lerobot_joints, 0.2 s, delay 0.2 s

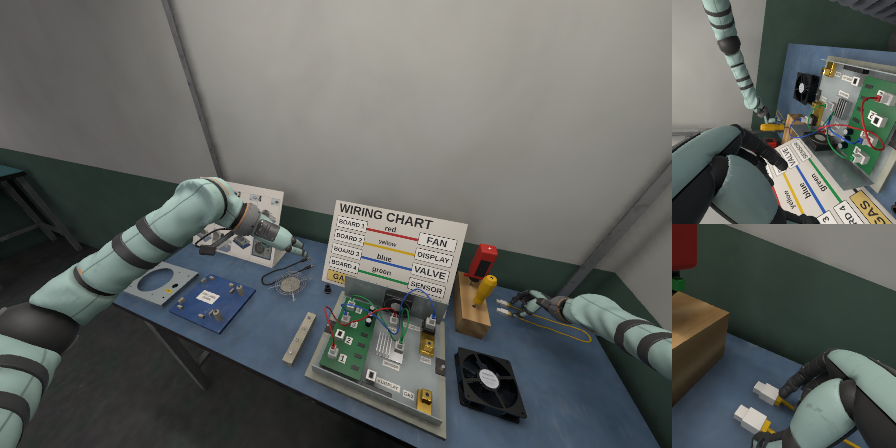R joints 41 67 -59 50 128 -27 6, 561 -533 39, 18 39 -90, 90 -43 -1, 25, tips 13 14 104, 12 66 105, 5 36 62. L joints 58 53 -32 104 118 -82 -45, 505 115 306, 53 -19 -83, 35 94 0, 33, tips 13 -8 104, 13 -71 105, 5 -37 62. Torso joints 296. Base. Camera 123 2 643, 82 3 -57, 3 -100 0
{"right_j1.pos": 41.3, "right_j2.pos": 66.6, "right_j3.pos": -59.2, "right_j4.pos": 50.0, "right_j5.pos": 127.8, "right_j6.pos": -26.6, "right_j7.pos": 6.1, "right_grip.pos": 30, "right_thumb_x.pos": 12.9, "right_thumb_y.pos": 14.3, "right_thumb_z.pos": 104.3, "right_index_x.pos": 12.5, "right_index_y.pos": 66.4, "right_index_z.pos": 105.4, "right_middle_x.pos": 4.9, "right_middle_y.pos": 36.4, "right_middle_z.pos": 61.9, "left_j1.pos": 58.2, "left_j2.pos": 53.2, "left_j3.pos": -31.6, "left_j4.pos": 104.4, "left_j5.pos": 118.1, "left_j6.pos": -81.6, "left_j7.pos": -45.4, "left_grip.pos": 41, "left_thumb_x.pos": 12.7, "left_thumb_y.pos": -8.0, "left_thumb_z.pos": 104.3, "left_index_x.pos": 12.9, "left_index_y.pos": -71.1, "left_index_z.pos": 105.2, "left_middle_x.pos": 5.2, "left_middle_y.pos": -36.6, "left_middle_z.pos": 62.5, "t1.pos": 296.3, "forward.pos": 0.0, "left.pos": 0.0, "turn_left.pos": 0.0}

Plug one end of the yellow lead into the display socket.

{"right_j1.pos": 41.5, "right_j2.pos": 62.3, "right_j3.pos": -58.3, "right_j4.pos": 45.5, "right_j5.pos": 127.0, "right_j6.pos": -26.1, "right_j7.pos": 3.8, "right_grip.pos": 21, "right_thumb_x.pos": 12.9, "right_thumb_y.pos": 18.4, "right_thumb_z.pos": 104.4, "right_index_x.pos": 12.6, "right_index_y.pos": 59.2, "right_index_z.pos": 105.5, "right_middle_x.pos": 4.9, "right_middle_y.pos": 35.9, "right_middle_z.pos": 62.2, "left_j1.pos": 58.2, "left_j2.pos": 53.2, "left_j3.pos": -31.6, "left_j4.pos": 104.4, "left_j5.pos": 118.2, "left_j6.pos": -81.6, "left_j7.pos": -45.4, "left_grip.pos": 41, "left_thumb_x.pos": 12.8, "left_thumb_y.pos": -8.4, "left_thumb_z.pos": 104.3, "left_index_x.pos": 12.9, "left_index_y.pos": -71.3, "left_index_z.pos": 105.2, "left_middle_x.pos": 5.2, "left_middle_y.pos": -36.8, "left_middle_z.pos": 62.3, "t1.pos": 296.3, "forward.pos": 0.1, "left.pos": 0.1, "turn_left.pos": 0.0}
